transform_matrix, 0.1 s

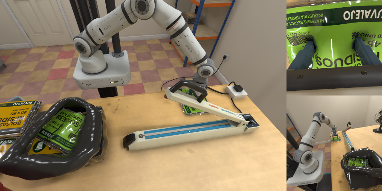R 357 556 14, 0 0 -100, -100 4 0, 75. Camera 813 194 605, -66 11 -74, 15 99 0
matrix: -0.036 -0.999 0.000 0.357 -0.999 0.036 -0.002 0.556 0.002 0.000 -1.000 0.014; gripper: 0.075

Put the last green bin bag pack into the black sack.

matrix: -0.035 -0.999 -0.001 0.357 -0.999 0.035 -0.001 0.555 0.001 0.001 -1.000 0.008; gripper: 0.065
